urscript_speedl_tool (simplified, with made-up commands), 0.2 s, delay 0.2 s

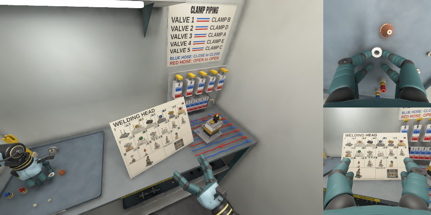R 113 468 205, -51 -7 86, 86 0 51, 112, tips 19 -66 131, 19 66 131, -19 66 131, -19 -66 131. L -567 610 222, 0 100 0, 58 0 -82, 21, tips 19 18 131, 19 -19 131, -19 -19 131, -19 19 131. Base. Camera 1479, 0 62 78, 100 0 0

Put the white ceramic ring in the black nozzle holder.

right: speedl(in_tool([0.000, 0.000, 0.000, 0.00, 0.00, 0.00]), a=5)
right: rq_move(0)
right: set_thumb([0.000, 0.000, 0.000])
right: set_index([0.000, 0.000, 0.000])
right: set_middle([0.000, 0.000, 0.000])
right: set_ring([0.000, 0.000, 0.000])
left: speedl(in_tool([0.000, 0.000, 0.000, 0.00, 0.00, 0.00]), a=5)
left: rq_move(203)
left: set_thumb([0.000, 0.000, 0.000])
left: set_index([0.000, 0.000, 0.000])
left: set_middle([0.000, 0.011, -0.004])
left: set_ring([0.000, -0.011, -0.004])
set_base([0.000, 0.000, 0.00])
